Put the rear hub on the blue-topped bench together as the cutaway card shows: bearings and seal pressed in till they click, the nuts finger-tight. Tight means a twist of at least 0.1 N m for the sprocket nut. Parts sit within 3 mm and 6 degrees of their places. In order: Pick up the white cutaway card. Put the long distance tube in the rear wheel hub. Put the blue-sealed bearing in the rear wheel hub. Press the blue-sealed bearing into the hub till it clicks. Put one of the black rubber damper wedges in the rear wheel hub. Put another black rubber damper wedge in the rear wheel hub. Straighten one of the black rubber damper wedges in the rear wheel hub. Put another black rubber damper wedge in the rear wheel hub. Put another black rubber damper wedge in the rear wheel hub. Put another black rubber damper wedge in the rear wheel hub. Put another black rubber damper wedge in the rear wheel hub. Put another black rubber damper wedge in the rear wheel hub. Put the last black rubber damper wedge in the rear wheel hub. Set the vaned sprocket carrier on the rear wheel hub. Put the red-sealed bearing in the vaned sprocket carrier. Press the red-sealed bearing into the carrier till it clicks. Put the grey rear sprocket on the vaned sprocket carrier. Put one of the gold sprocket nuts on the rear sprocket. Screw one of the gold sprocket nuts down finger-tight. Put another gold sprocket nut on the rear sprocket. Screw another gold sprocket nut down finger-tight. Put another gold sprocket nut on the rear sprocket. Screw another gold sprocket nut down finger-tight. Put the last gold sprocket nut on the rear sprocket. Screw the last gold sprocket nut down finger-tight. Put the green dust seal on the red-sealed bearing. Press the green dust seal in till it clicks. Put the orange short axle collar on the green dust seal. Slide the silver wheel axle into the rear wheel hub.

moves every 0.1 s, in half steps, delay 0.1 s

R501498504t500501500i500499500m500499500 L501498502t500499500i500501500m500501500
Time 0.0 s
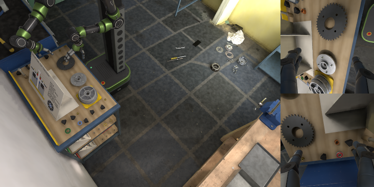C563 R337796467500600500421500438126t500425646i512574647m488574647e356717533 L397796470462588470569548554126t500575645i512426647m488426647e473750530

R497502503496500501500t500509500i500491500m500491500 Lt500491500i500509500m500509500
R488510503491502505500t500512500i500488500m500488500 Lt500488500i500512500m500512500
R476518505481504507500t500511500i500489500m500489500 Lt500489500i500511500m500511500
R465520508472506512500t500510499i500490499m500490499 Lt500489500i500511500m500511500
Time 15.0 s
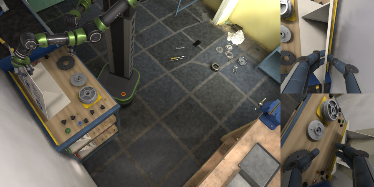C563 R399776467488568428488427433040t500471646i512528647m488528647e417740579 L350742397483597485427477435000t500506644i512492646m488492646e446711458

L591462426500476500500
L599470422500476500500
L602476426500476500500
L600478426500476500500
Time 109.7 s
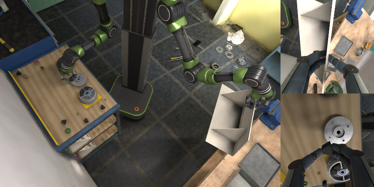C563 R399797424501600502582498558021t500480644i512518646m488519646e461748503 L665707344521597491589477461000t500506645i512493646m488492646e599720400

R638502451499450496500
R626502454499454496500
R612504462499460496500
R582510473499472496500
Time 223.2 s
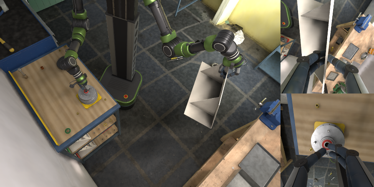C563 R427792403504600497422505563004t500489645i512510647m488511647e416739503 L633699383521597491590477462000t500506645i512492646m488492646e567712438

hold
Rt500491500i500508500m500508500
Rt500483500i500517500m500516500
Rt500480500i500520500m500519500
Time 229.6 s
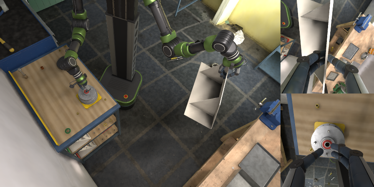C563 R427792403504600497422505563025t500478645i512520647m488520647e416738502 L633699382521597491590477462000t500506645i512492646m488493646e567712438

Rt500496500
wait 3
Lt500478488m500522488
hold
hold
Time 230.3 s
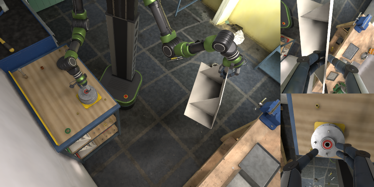C563 R427792403504600497422505563045t500468645i512530647m488530646e416738502 L633699382521597491590477462000t500506645i512492646m488493646e567712438

R501498502t500508500i500492500m500492500
R502498499t500511500i500488500m500488500
R502498499t500511500i500488500m500488500
Rt500512500i500488500m500488500
R501504502t500511500i500489500m500489500
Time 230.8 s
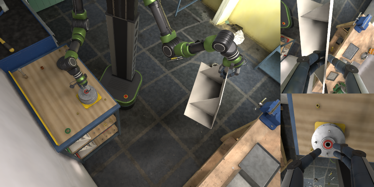C563 R427792403504600497422505563026t500478645i512521647m488521647e416738502 L633699382521597491590477462000t500506645i512492646m488493646e567712438

R499510502t500506498i500495498m500495498
R499514502t500502500i500497500m500497500
R499516502t500504499i500496499m500496499
R499516502t500513495i500490497m500490497
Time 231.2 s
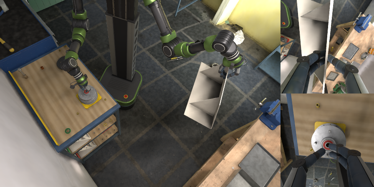C563 R427793403504600497422505563008t500487644i512512646m488512646e416738502 L633699382521597491590477462000t500506645i512492646m488493646e567712438

R499516502t500500501i500499500m500499500
R499514502t500506498i500494498m500495498
R499514502t500494503i500504502m500504502
R499514502t500497502
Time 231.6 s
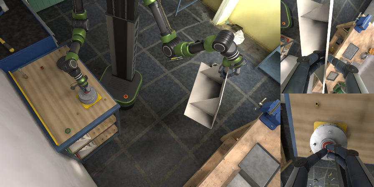C563 R427797402504600497422505563000t500493643i512506645m488507645e416738502 L633699382521597491590477462000t500506645i512492646m488493646e567712438

R499516504
R499516502
R497514503
R497510503
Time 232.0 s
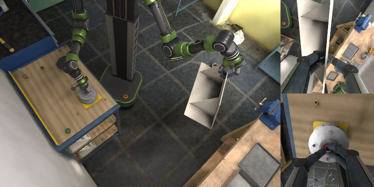C563 R427799402504600497422505563003t500489646i512510646m488510646e416738502 L633699382521597491590477462000t500506645i512492646m488493646e567712438

hold
R499500502
R499492502i500501501m500501501
R499484502
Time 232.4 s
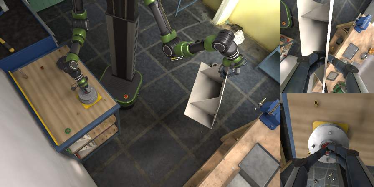C563 R427799402504600497422505563003t500489646i512509646m488509646e416738501 L634699383521597491590477462000t500506645i512492646m488493646e567712438

R497478503
R497482505
hold
R499496504
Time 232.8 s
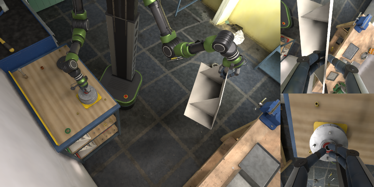C563 R427797402504600497422505563004t500489646i512511647m488511647e416738502 L633699382521597491590477462000t500506645i512492646m488493646e567712438

hold
hold
hold
hold
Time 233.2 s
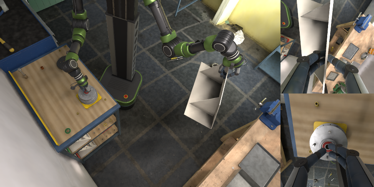C563 R427797402504600497422505563004t500489646i512511647m488511647e416738502 L633699382521597491590477462000t500506645i512492646m488493646e567712438

hold
hold
R491488511500502500500
R479478522500504500500
R459468541500510500500
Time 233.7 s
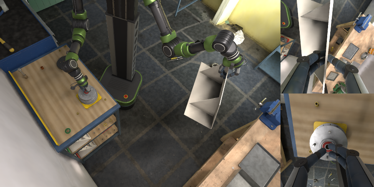C563 R427796403504600497422505563004t500489646i512511647m488511647e416738502 L633699382521597491590477462000t500506645i512492646m488493646e567712438

R440464560501514502500
R422458578501518502500
R411454589501520502500
R406452595502522501500
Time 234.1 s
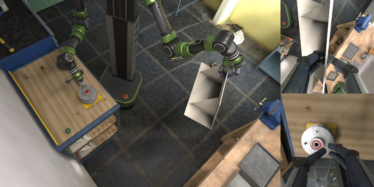C563 R416789413503600497428505570004t500489646i512511647m488511647e415741515 L633699382521597491590477462000t500506645i512492646m488493646e567712438

R404450596503524503500
R404450596503526503500
R404450596503526503500
R404450596505526503500
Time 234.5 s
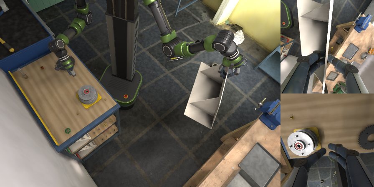C563 R401781428502600497438504578004t500489646i512511647m488511647e417741524 L633699383521597491590477462000t500506645i512492646m488493646e567712438

R402450596505526503500
R402450596505524503500
R404452596502524501500
R412456587502520501500
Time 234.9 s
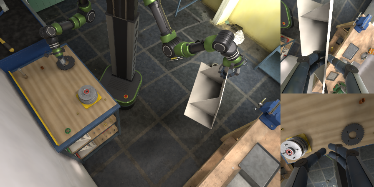C563 R382771447501600498453502588004t500489646i512511647m488511647e422741531 L633699382521597491590477462000t500506645i512492646m488493646e567712438

R422462578502518501500
R440470560504514501500
R456478544
R474488524502504501500
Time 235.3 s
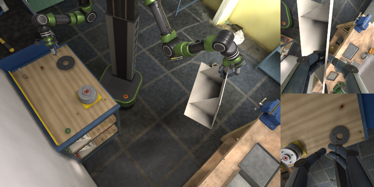C563 R370765459501600499462501593004t500489646i512511647m488511647e422741529 L633699383521597491590477462000t500506645i512492646m488493646e567712438

hold
hold
hold
hold
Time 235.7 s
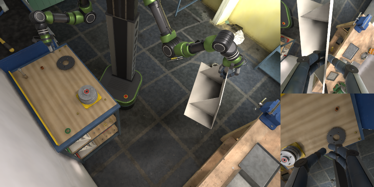C563 R368764461500600500463500593004t500489646i512511647m488511647e422741529 L633699382521597491590477462000t500506645i512492646m488493646e567712438

R497504505 L497500505
R497514505e500514500 L497510505e499514498
R499530502e500532500 L497526503e501530498
R499548502e500546500 L499544502e499546498
R499560502e502550501 L499556502e499554502
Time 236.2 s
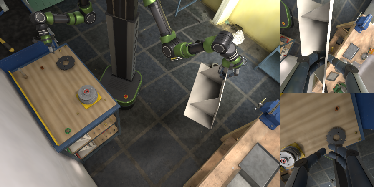C563 R368767461500600500463500593004t500489646i512511647m488511647e422745529 L633702383521597491590477462000t500506645i512492646m488493646e567716438

R499558502e502550501 L499554502e499554502
R499556502e501550502 L497552505e498552501
R499548502e500550500 L497544505e500548500
R499550504e500550500 L497544505e500548500
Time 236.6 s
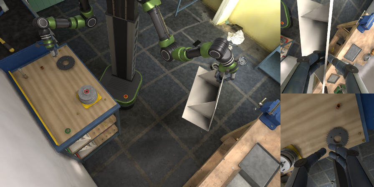C563 R368776461500600500463500593004t500489646i512511647m488511647e423752529 L633711382521597491590477462000t500506645i512492646m488493646e567723439

R497548505e500550500 L497544505e501548498
R499550502e500550500 L497546505e501550498
R499544502e498550499 L499542502i500520489m500521488e501546498
R499534502e495548495 L499530502e504540493
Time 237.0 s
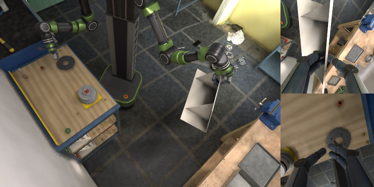C563 R368787461500600500463500593004t500489646i512511647m488511647e423763529 L633721383521597491590477462000t500506645i512492646m488493646e567735439

hold
hold
hold
L497498505
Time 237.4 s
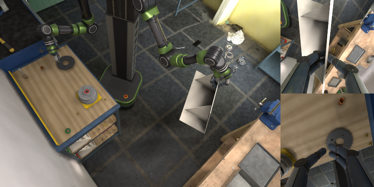C563 R368790461500600500463500593004t500489646i512511647m488511647e422767529 L633725382521597491590477462000t500506645i512492646m488493646e567737438

hold
hold
L488496493500502500500
L478496481500506500500
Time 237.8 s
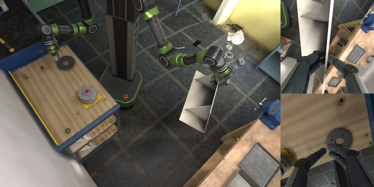C563 R368790461500600500463500593004t500489646i512511647m488511647e422767529 L633725382521597491590477462000t500506645i512493646m488493646e567738438

L464496469500510500500
L456496461500512500500
L443496452500514500500
L432496442498516501500
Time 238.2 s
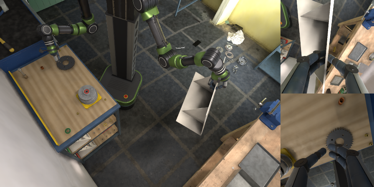C563 R368790461500600500463500593004t500489646i512511647m488511647e422767529 L628725377520597491588478458000t500506645i512493646m488493646e565737436

L419496433498520501500
L410498430498522501500
L401498430500524500500
L396498434500524500500
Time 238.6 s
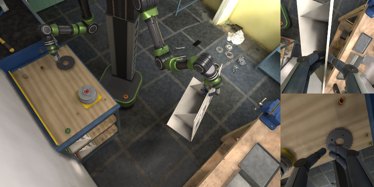C563 R368790461500600500463500593004t500489646i512511647m488511647e422767529 L613725364519597488582478447000t500506645i512493646m488493646e556737430

L395498436500524500500
L393498437498524501500
L393498439498524501500
L391498439498524501500
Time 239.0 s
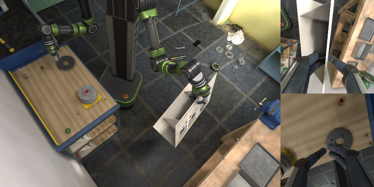C563 R368790461500600500463500593004t500489646i512511647m488511647e422767529 L595725352517597485573477435000t500506645i512493646m488493646e548737426

L389500444500524500500
L387500447500524500500
L385498451500524500500
L385498453498524501500
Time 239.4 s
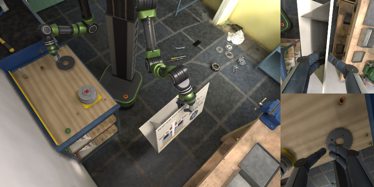C563 R368790461500600500463500593004t500489646i512511647m488511647e422767529 L575726341515597483562477425000t500506645i512493646m488493646e539737422

L382500458498524501500
L381500463498524501500
L380498465500524500500
L379498468500524500500
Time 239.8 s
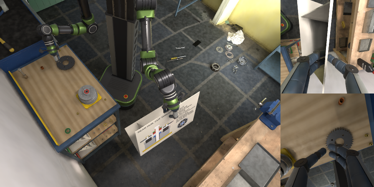C563 R368790461500600500463500593004t500489646i512511647m488511647e422767529 L554727333512597481551477417000t500506645i512493646m488493646e529736420

L378500472500522500500
L377500476498522501500
L378500480499522502500
L377500485499524502500
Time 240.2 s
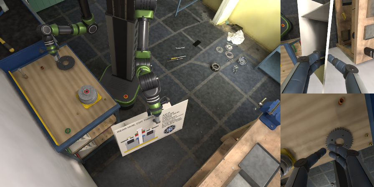C563 R368790461500600500463500593004t500489646i512511647m488511647e422767529 L535727328510597480540477411000t500506645i512493646m488493646e522735419

L376500487500524500500
L375500492500524500500
L376500495500524500500
L377500499498522501500
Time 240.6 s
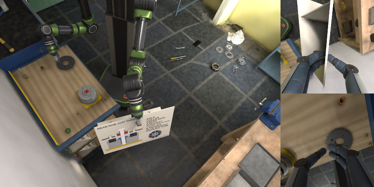C563 R367790461500600500463500593004t500489646i512511647m488511647e422767529 L510728324506597478525478406000t500506645i512493646m488493646e510734418

L376500502498522501500
L375500506501522502500
L376500510501522502500
L377502514500524500500
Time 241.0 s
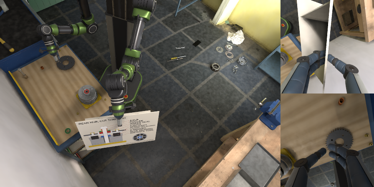C563 R367790461500600500463500593004t500489646i512511647m488511647e422767529 L488729324503597478512478403000t500506645i512493646m488493646e501732419

L378502516498524501500
L377502520498522501500t500478487m500520489
L378502524501522502500
L379502528501522502500
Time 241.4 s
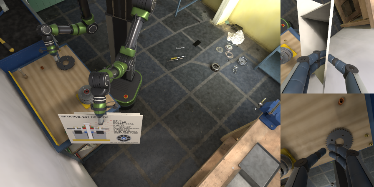C563 R367790461500600500463500593004t500489646i512511647m488511647e422767529 L466730327500597477498477403000t500506645i512493646m488493646e492731421

L380502532501522502500
L381502536498522501500
L384502537498522501500
L385502541498522501500
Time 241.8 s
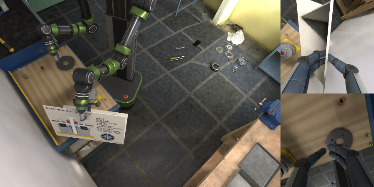C563 R367790461500600500463500593004t500489646i512511647m488511647e422767529 L444731332497597478485477404000t500506645i512493646m488493646e483729424

L385502543500522500500
L386502547501522502500
L387502550501522502500
L389502554501522502500
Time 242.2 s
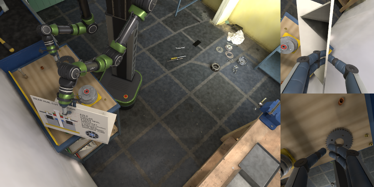C563 R367790461500600500463500593004t500489646i512511647m488511647e422767529 L423732339494597478472478407000t500506645i512493646m488493646e474726428

L389502556500522500500
L392502559500520500500
L395502561498520501500
L396502565499522502500
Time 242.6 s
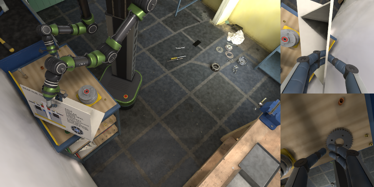C563 R367790461500600500463500593004t500489646i512511647m488511647e422767529 L405733348492598480462478410000t500506645i512493646m488493646e468724431

L396502567501522502500
L399504570501522502500
L400504572501520502500
L402504573498520501500
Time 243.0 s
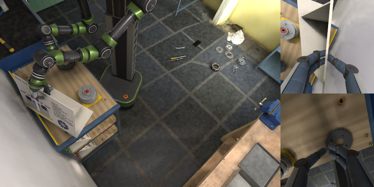C563 R367790461500600500463500593004t500489646i512511647m488511647e422767529 L386734359489597481450478416000t500506645i512492646m488493646e460721436

L403504575500520500500
L405502577500522500500
L406504578501522502500
L408504580499522502500
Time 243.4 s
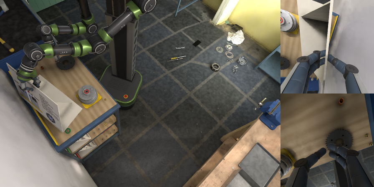C563 R367790461500600500463500593004t500489646i512511647m488511647e422767529 L365736374487598483439478424000t500506645i512493646m488493646e451714443

L409508582501522502500
L413510581501522502500
L426526575501518502500
L444542566499512502500
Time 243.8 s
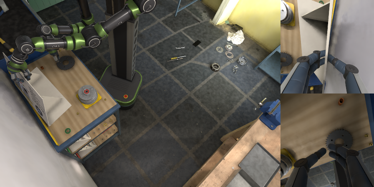C563 R367790461500600500463500593004t500489646i512511647m488511647e422767529 L349738388484598485429478433000t500506645i512493646m488493646e444707449

L474558547
L498566530
L515566515500500500500
L516560512
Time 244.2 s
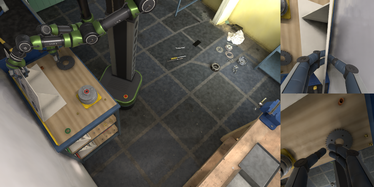C563 R367790461500600500463500593004t500489646i512511647m488511647e422767529 L343747395483597485427477436000t500506645i512492646m488493646e443710452

L513548511
L511536509
L508516506
L505506505
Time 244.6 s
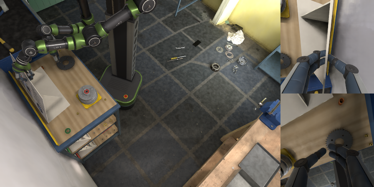C563 R367790461500600500463500593004t500489646i512511647m488511647e422767529 L345757397483597485427478436000t500506645i512493646m488493646e445715453

hold
hold
hold
hold
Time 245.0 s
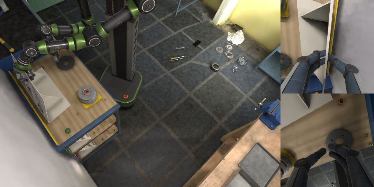C563 R367790461500600500463500593004t500489646i512511647m488511647e422767529 L345758397483597485427478436000t500506645i512493646m488493646e446716454

hold
L508494500
L510496499
hold
